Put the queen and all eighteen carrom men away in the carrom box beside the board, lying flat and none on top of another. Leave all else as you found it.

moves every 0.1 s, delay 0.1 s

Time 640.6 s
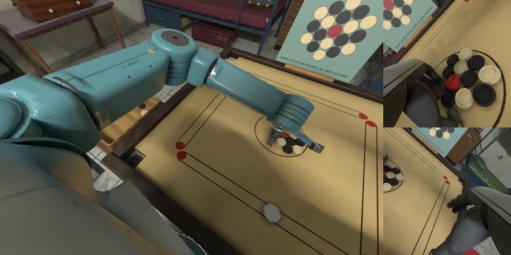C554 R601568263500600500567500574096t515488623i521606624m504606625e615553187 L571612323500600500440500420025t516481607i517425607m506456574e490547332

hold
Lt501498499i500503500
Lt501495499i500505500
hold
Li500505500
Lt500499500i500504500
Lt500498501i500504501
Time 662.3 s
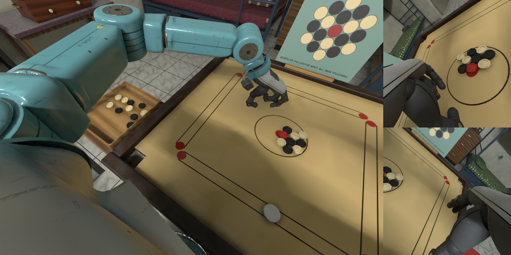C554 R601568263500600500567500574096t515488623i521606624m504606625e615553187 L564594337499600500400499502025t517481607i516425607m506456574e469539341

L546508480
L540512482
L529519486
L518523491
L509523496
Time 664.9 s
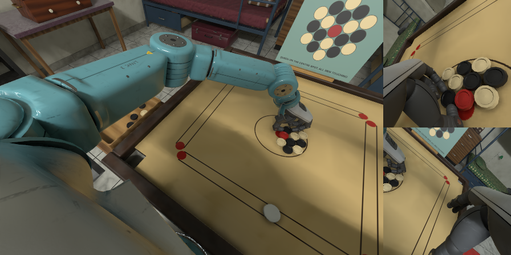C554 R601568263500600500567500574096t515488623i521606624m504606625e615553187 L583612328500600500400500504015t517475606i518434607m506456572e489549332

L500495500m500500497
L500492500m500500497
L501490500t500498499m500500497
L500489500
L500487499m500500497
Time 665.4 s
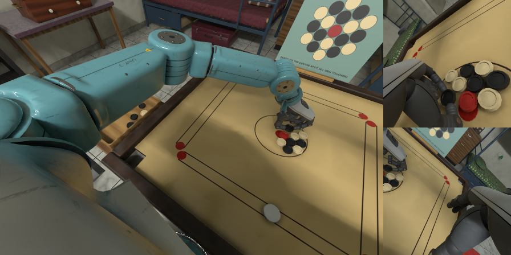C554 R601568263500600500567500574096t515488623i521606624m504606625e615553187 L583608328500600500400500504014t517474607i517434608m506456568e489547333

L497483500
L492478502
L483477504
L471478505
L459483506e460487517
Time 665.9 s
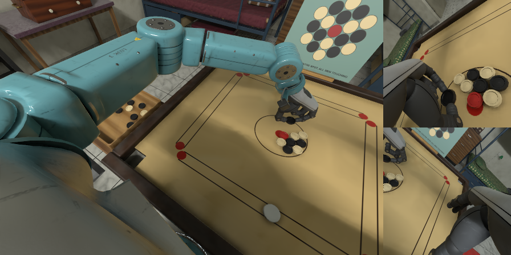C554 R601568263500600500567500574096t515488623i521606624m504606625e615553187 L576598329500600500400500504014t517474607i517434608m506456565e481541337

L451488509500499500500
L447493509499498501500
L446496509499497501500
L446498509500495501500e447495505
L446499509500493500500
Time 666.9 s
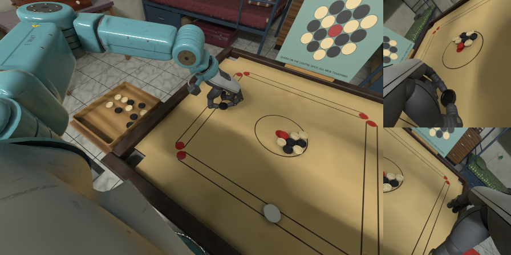C554 R601568263500600500567500574096t515488623i521606624m504606625e615553187 L520593339501600500402501482014t517474607i517434608m506456565e424537338

L446500509500488501500
L446500509499488501500
L447500509499488501500
L447500509500488500500
L447500509500488500500
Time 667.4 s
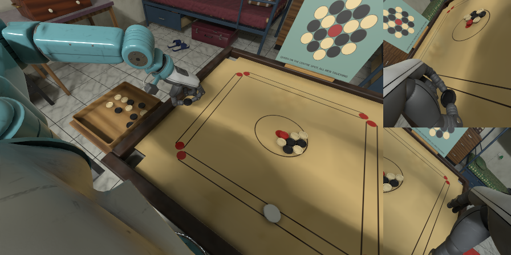C554 R601568263500600500567500574096t515488623i521606624m504606625e615553187 L492593343501600500408501461014t517474607i517434608m506456565e399537321

L447499509500488501500e464499458
L447499510500488501500
L447500510500489500500t499498499m500499499
L446501510500489500500e478500456
L447501510500490501500
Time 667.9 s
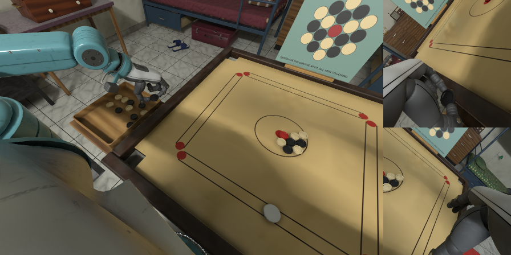C554 R601568263500600500567500574096t515488623i521606624m504606625e615553187 L464593348501600500418501442014t517474607i517434608m506455565e383536297

L447501509499491501500
L446502509499492500500e489501464
L446503510500493500500
L447506510500494501500
L447508509500496501500e497505478
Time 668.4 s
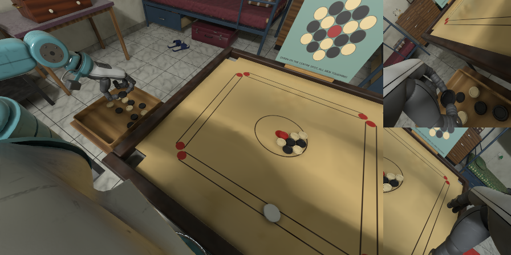C554 R601568263500600500567500574096t515488623i521606624m504606625e615553187 L436595354500600500427500432014t517474607i517434608m506455564e378537280

L450513508500497501500
L456523507
L467533505
L481538503
L493536502e501515504
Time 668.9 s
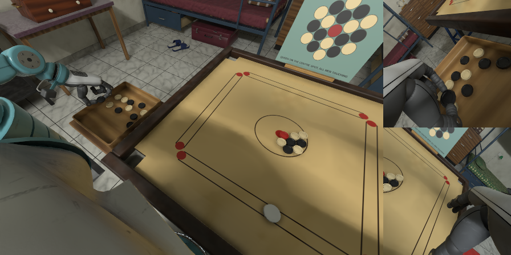C554 R601568263500600500567500574096t515488623i521606624m504606625e615553187 L416608356500600500429500430014t517474607i517434608m506455564e377541275

L498531501
L499524500
L500517500
L501510500
L500506500
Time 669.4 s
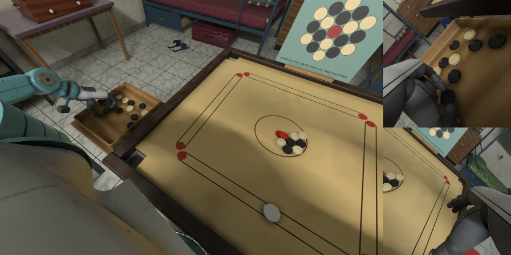C554 R601569263500600500567500574096t515488623i521606624m504606625e615553187 L415620357500600500429500430014t517474607i517434608m506455564e378547278

L499504500
hold
L500500500
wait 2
Lt499499499i500503499
Lt500499500i500501500
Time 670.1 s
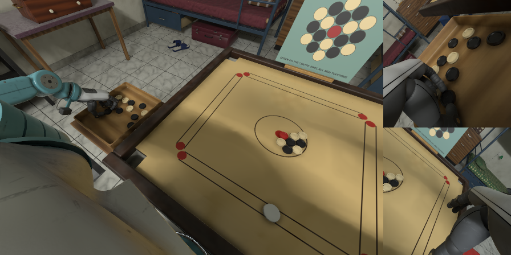C554 R601569263500600500567500574096t515488623i521606624m504606625e615553187 L415621357500600500429500430014t517474607i517434608m506455564e378547278

Lt500501500i500499500
Lt500502500i500498500
Lt500503500i500498500
Lt500503500i500497500
Lt499504500i499496500
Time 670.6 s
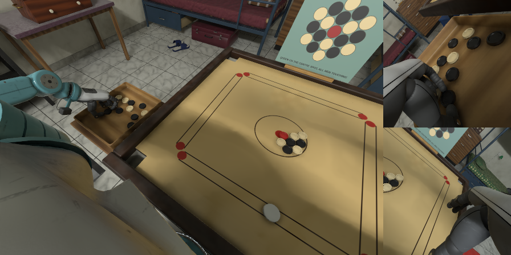C554 R601569263500600500567500574096t515488623i521606624m504606625e615553187 L415621357500600500429500430018t516477607i517432608m506455564e378547278

Lt499502500i499496500
Lt500501500i499497500
hold
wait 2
L500497500
L500493500
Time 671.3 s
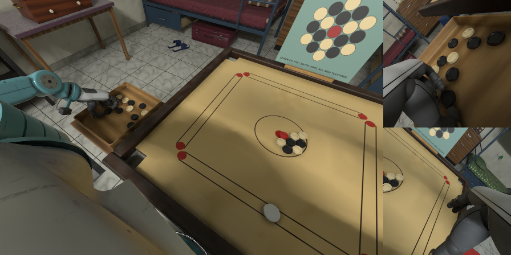C554 R601569263500600500567500574096t515488623i521606624m504606625e615553187 L415621357500600500429500430023t516479607i517427608m506455564e378547278

L500486500m500501503
L501479500m500501505
L502472499m500501507
L504466499t500499499i500501500m500500506
L513462498500500499500m500500504
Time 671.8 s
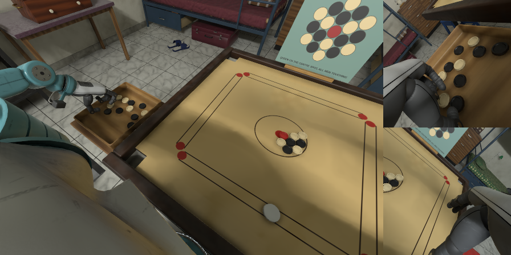C554 R601569263500600500567500574096t515488623i521606624m504606625e615553187 L416612357499600500429500430023t516479607i516427608m506456570e378544277

L525462496e500489499
L538471495500501500500m500500501
L547481493500502500500m500500501
L552489492500502500500e503493519
L552494491500503500500t500503500i500497500
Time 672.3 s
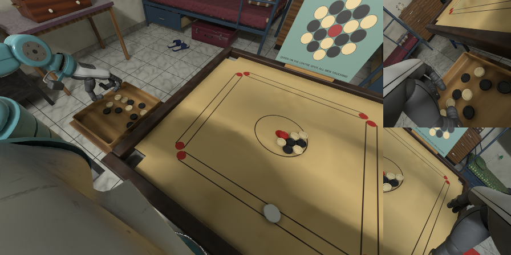C554 R601568263500600500567500574096t515488623i521606624m504606625e615553187 L433594354500600500428500431021t516478606i517428608m506456574e378536280

L553497491500504499500
L554498491500504499500
L554499490500504499500e512503538
L554500490500505500500
L553499491500505500500
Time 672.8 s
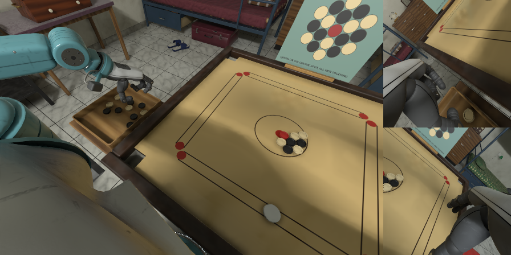C554 R601568263500600500567500574096t515488623i521606624m504606625e615553187 L462594349500600500423500436025t516481606i517425608m506456574e383536298

L553501490499505500500
L554500490500506499500
L553499490500506499500
L553499490500506499500
L554499490500506500500
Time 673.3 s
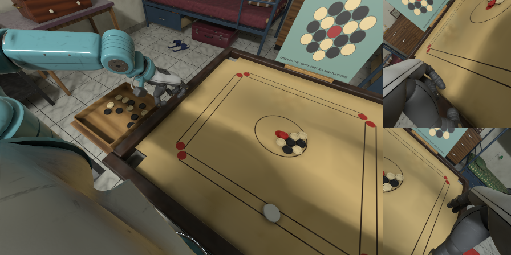C554 R601569263500600500567500574096t515488623i521606624m504606625e615553187 L490594344500600500417500444025t516481606i517425608m506456574e400537322

L553500489500506500500
L553500489500506500500
L553500489501505499500
L553500489501505499500e553499523
L553501489500505500500
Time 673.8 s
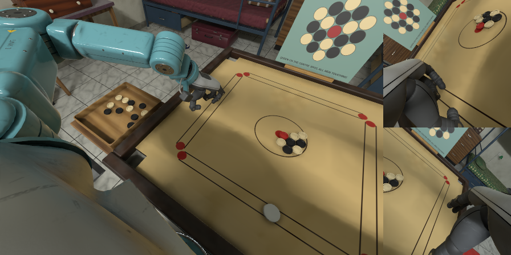C554 R601569263500600500567500574096t515488623i521606624m504606625e615553187 L518594338500600500412500453025t516481606i517425608m506456574e427538339

L553500489500504500500
L552501487500504499500
L552501487500503499500e553501505
L553501487500503499500
L553502487
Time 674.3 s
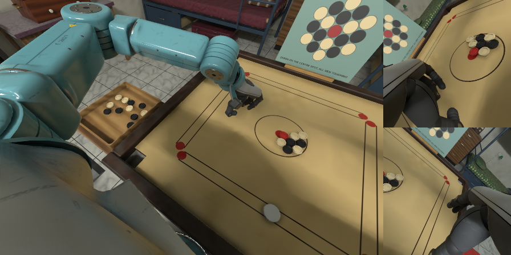C554 R601568263500600500567500574096t515488623i521606624m504606625e615553187 L546593332500600500409500459025t516481606i517425608m506456574e457538343

L552504486
L551506487e551503488
L546510488501501500500
L538514490
L524521494
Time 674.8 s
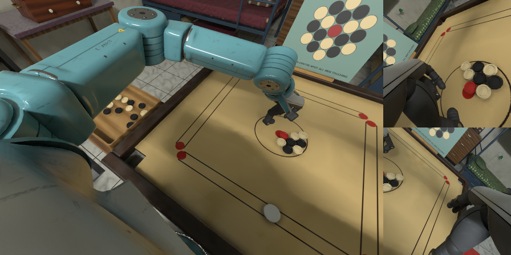C554 R601568263500600500567500574096t515488623i521606624m504606625e615553187 L572597325499600500408499461026t516481606i517425608m506456574e482541337

L513524498
L505521500
L501515500
L499508500
hold
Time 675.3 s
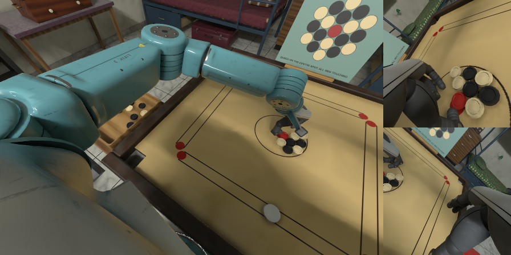C554 R601568263500600500567500574096t515488623i521606624m504606625e615553187 L577607324499600500408500461026t516481606i517425608m506456574e486546334

hold
hold
L501505500
L501510500
L500511500
L500508500
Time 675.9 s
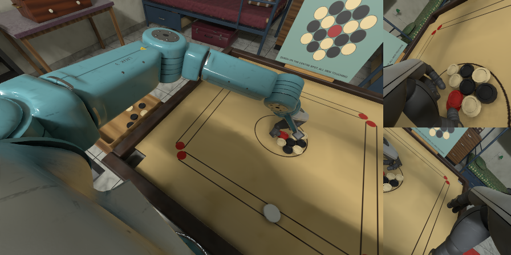C554 R601568263500600500567500574096t515488623i521606624m504606625e615553187 L578610324500600500408500461026t516481606i517425608m506456574e486548334

L500505499
L501503498e502498500
L501501497
L502500497
L501501497
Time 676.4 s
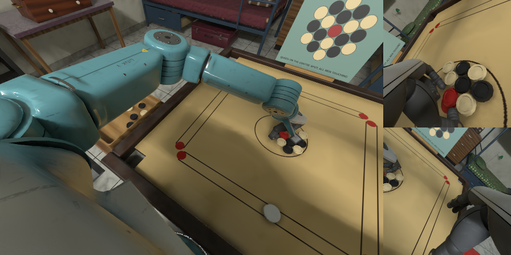C554 R601568263500600500567500574096t515488623i521606624m504606625e615553187 L578611323500600500408500461025t516481606i517425608m506456574e487548334

L501501497
hold
hold
L500501500t500498500i500503500
Lt500496500i500505500
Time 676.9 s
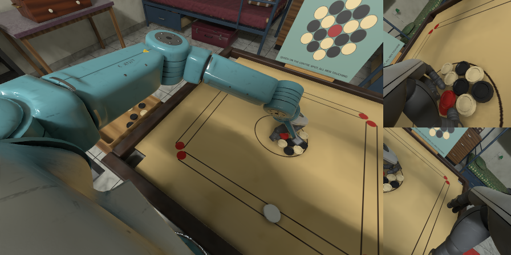C554 R601568263500600500567500574096t515488623i521606624m504606625e615553187 L578611322500600500408500461025t516481606i517426607m506456574e487548333

hold
Lt501497500i501505500
Li501504500
Li500504500
Lt500497500i500504500
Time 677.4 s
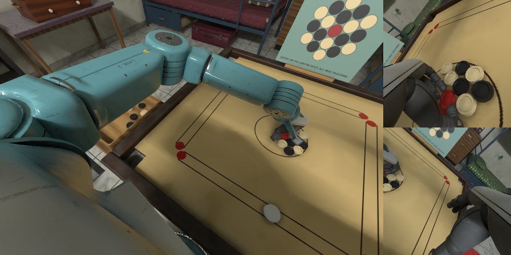C554 R601568263500600500567500574096t515488623i521606624m504606625e615553187 L578612322500600500408500461017t517477606i517433607m506456574e487548333

Lt500501500i500500501
Lt500498499i500501499m500500498
Li500502499m500500497
Lt500496499i500503499m500500497
Lt500498500m500500497
Lt500499500i500502500m500500497
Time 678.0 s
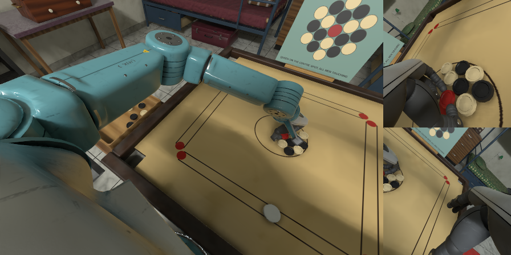C554 R601568263500600500567500574096t515488623i521606624m504606625e615553187 L578612322500600500408500461015t517475606i517433607m506456571e487548333

Lm500500497
hold
hold
L500497500
L500494500
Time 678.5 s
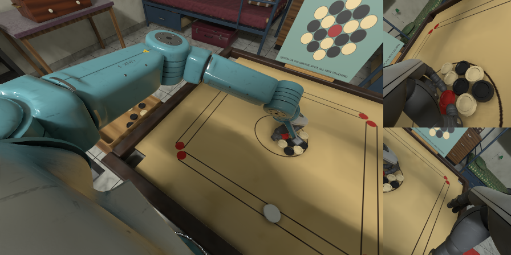C554 R601568263500600500567500574096t515488623i521606624m504606625e615553187 L578611322500600500408500461015t517475606i517433608m506456568e487548333

L500491500
L500490500
L500487500
L499484500
L494480501
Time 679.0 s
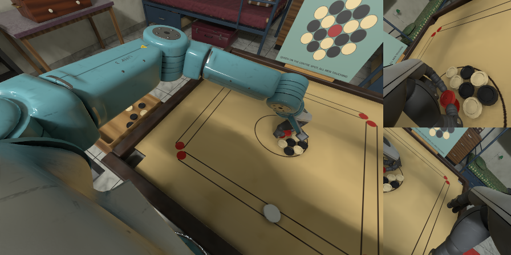C554 R601568263500600500567500574096t515488623i521606624m504606625e615553187 L578605322500600500408500461015t517475606i517433608m506456568e486545334

L488476503
L476477505e477485511
L464482506
L455487508
L449492510
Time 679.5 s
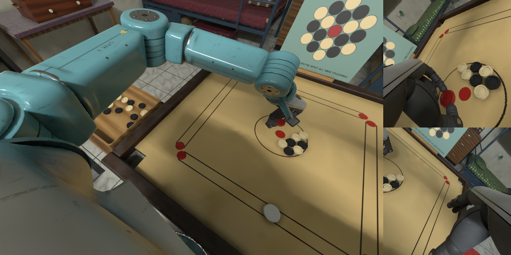C554 R601568263500600500567500574096t515488623i521606624m504606625e615553187 L564595325500600501408500461015t517475606i517433608m506456568e472539340

L447495510499501500500i501503499e446494510
L446497510499502500500t500498500i501504499
L445498509500502501500i501505498m500500499
L445499509500502501500t500497499m500499498
L445500510499503501500
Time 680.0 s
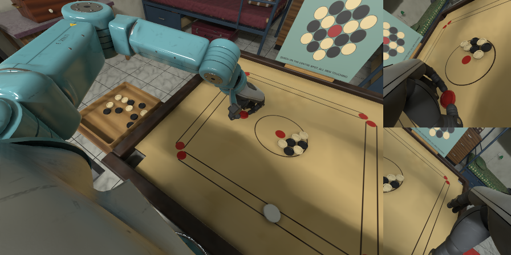C554 R601568263500600500567500574096t515488623i521606624m504606625e615553187 L535593330501600501407501464015t517475607i518434607m506456567e442538342

L446501511499504501500m500500498
L446500510500504501500
L447500509500503501500
L447500509499503501500
L447501510499504500500
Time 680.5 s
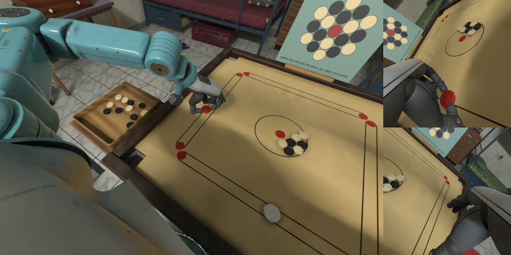C554 R601568263500600500567500574096t515488623i521606624m504606625e615553187 L507593335500600500405500470015t517475607i518433608m506456565e411537331

L447501510500504500500
L447500511500504501500
L447500510500504501500i500504499e462501458
L446500510500504500500i501505499
L446501510500504500500
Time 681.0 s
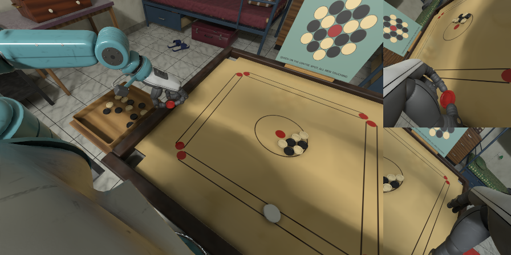C554 R601568263500600500567500574096t515488623i521606624m504606625e615553187 L478592340501600500403501477015t517474607i517433608m506456565e389536308

L446501510500504501500i501505498e479502462
L447501510500503501500m500499500
L447501511500503501500
L446502511500503501500e490505473
L446503511
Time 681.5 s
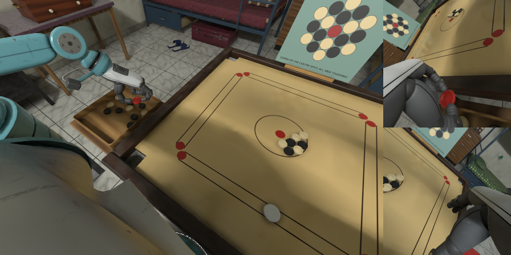C554 R601568263500600500567500574096t515488623i521606624m504606625e615553187 L450594346500600500402500482015t517474607i518433608m506455565e380539290

L447507510500502501500
L448511509
L453521508e499509491
L461531507
L476537505
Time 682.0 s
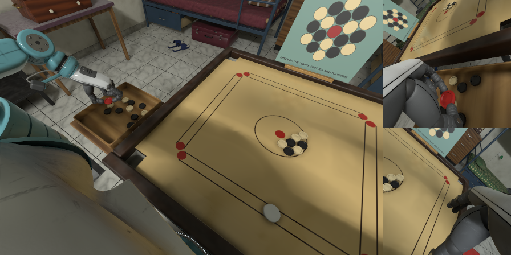C554 R601568263500600500567500574096t515488623i521606624m504606625e615553187 L425602350500600500401500484015t517474607i518433608m506455565e379542283

L489537502
L497533500
L500527500500500500500
L500519501
L500512501t499499499i500504499
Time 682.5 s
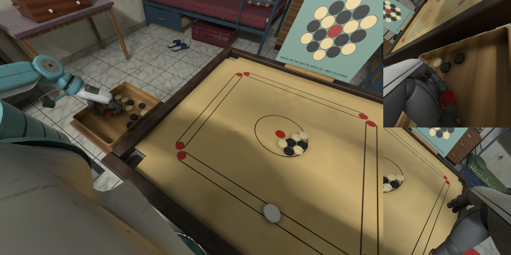C554 R601568263500600500567500574096t515488623i521606624m504606625e615553187 L422618351500600500401500484015t517474607i518433608m506455565e380546286

L501507500i500503499m500501501
L501505500m500501502
Lm500501502
L500501500m500500502
hold
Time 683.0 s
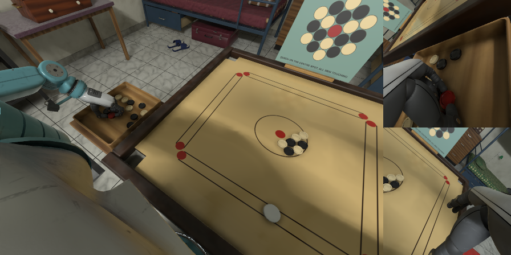C554 R601568263500600500567500574096t515488623i521606624m504606625e615553187 L422620351500600500401500484015t517475607i517433608m506456568e380546287

hold
Lt500499500i500502500
Lt501500500i500501500m500500499
Lt500501500i500499500
Lt500502500i500498500
Lt499503500i500497500
Lt499503500i499497500
Lt499503500i499495500
